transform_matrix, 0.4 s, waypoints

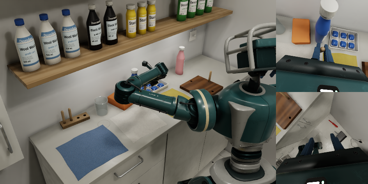R 340 -338 215, 35 0 -94, -1 -100 -1, 55. L 498 344 146, 60 28 -75, 44 -90 1, 13. Base. Camera -704 632 916, 81 -17 -56, -20 -98 0
right matrix: 0.939 -0.006 0.345 0.340 -0.007 -1.000 0.003 -0.338 0.345 -0.005 -0.939 0.215; gripper: 0.055
left matrix: 0.671 0.442 0.595 0.498 0.339 -0.897 0.283 0.344 0.659 0.012 -0.752 0.146; gripper: 0.013
base: 0.000 0.000 0.000

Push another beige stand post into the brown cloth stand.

right matrix: 0.938 -0.006 0.345 0.340 -0.008 -1.000 0.003 -0.338 0.345 -0.006 -0.938 0.216
left matrix: 0.702 0.359 0.615 0.559 0.279 -0.933 0.226 0.206 0.655 0.013 -0.756 0.141; gripper: 0.000
